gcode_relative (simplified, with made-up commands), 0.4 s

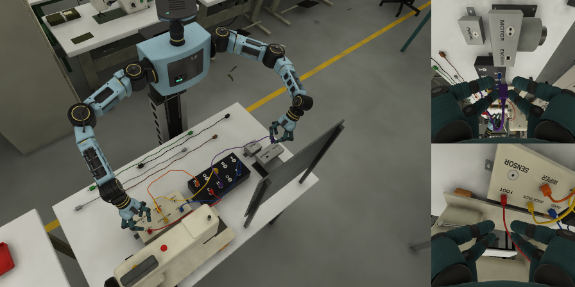R 530 -518 174, 47 15 -87, -33 94 -1, 20, tips 19 -19 109, 19 18 108, -19 21 131, -19 -21 131. L 581 197 246, 0 -47 -88, 100 0 0, 24, tips 19 20 109, 19 -20 109, -19 -13 129, -19 14 130. Base. Camera 954 -541 1306, -41 38 -83, 61 79 6

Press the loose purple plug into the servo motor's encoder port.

T1 G91 G1 X0.0 Y0.0 Z0.0 A0.0 B0.0 C0.0 S20.7
T2 G91 G1 X7.2 Y-11.3 Z-56.2 A-0.4 B0.2 C-0.1 S23.4
